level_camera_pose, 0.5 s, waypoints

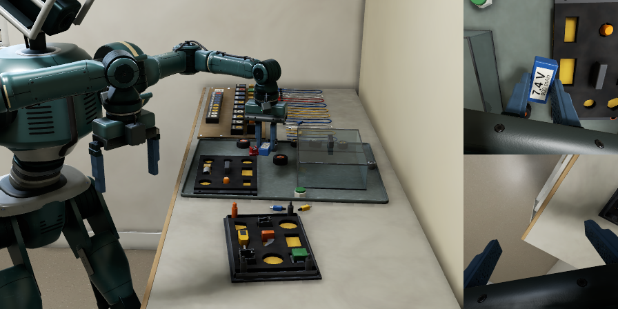R -197 503 1155, 0 100 0, 73 0 68, 110. L 97 658 1740, 1 100 0, -96 1 27, 27. Base. Camera 772, 0 37 93, 100 0 0
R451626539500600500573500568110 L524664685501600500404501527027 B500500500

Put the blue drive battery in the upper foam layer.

L512674692500600500400500504000
